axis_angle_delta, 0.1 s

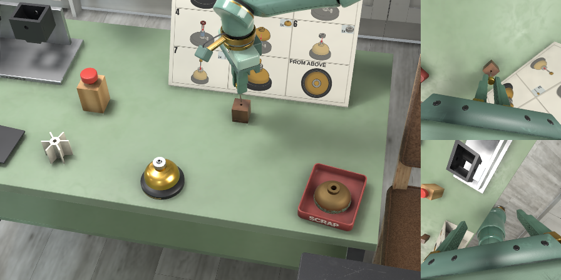R 469 -105 254, 0 0 -100, 0 -100 0, 110. L 310 376 105, 0 0 -100, -18 -98 0, 14. Base. Camera 852 1260 1114, -30 -58 -75, -85 52 -6

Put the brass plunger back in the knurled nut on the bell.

right position: 0.0 0.0 0.0
left position: -0.1 0.0 0.6; rotation: 0.56 0.80 -0.22 0.1; gripper: 1.1
base: 0.0 0.0 0.0
